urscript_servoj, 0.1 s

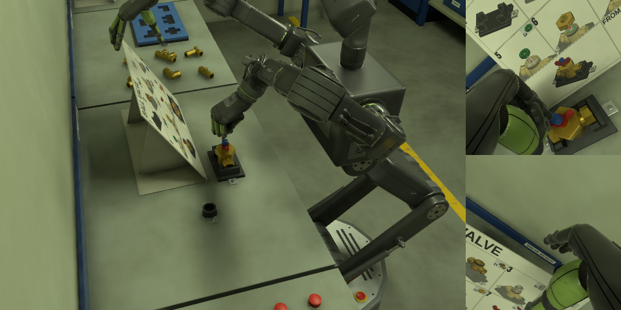R joints 120 30 -74 68 -100 99 -143, 560 -187 333, 0 0 -100, 100 0 0, 96, tips 15 -12 123, 21 106 124, 4 106 125, -13 107 122, -28 104 102. L joints 134 16 -107 123 88 -73 106, 375 -3 118, 0 0 -100, -100 1 0, 0, tips 22 -45 81, 17 -49 125, 6 -43 76, -10 -40 68, -23 -38 62. Torso joints 305. Base. Camera 630 980 928, -20 -73 -66, -96 28 -1
servoj([2.0910, 0.5189, -1.2949, 1.1952, -1.7522, 1.7270, -2.4947]) # right
rq_move(0) # right
set_thumb([0.015, -0.012, 0.123]) # right
set_index([0.021, 0.106, 0.124]) # right
set_middle([0.004, 0.106, 0.125]) # right
set_ring([-0.013, 0.107, 0.122]) # right
set_little([-0.028, 0.104, 0.102]) # right
servoj([2.3450, 0.2802, -1.8684, 2.1479, 1.5288, -1.2799, 1.8482]) # left
rq_move(255) # left
set_thumb([0.022, -0.045, 0.081]) # left
set_index([0.017, -0.049, 0.125]) # left
set_middle([0.006, -0.043, 0.076]) # left
set_ring([-0.010, -0.040, 0.068]) # left
set_little([-0.023, -0.038, 0.062]) # left
set_torso([0.305])
set_base([0.000, 0.000, 0.0000])

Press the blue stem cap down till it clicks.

servoj([2.3317, 0.2740, -1.8794, 2.1564, 1.5070, -1.2742, 1.8677]) # left
set_thumb([0.021, -0.045, 0.081]) # left
set_index([0.018, -0.046, 0.124]) # left
set_middle([0.006, -0.043, 0.074]) # left
set_ring([-0.010, -0.040, 0.066]) # left
set_little([-0.022, -0.038, 0.060]) # left
set_base([0.000, 0.000, 0.0002])
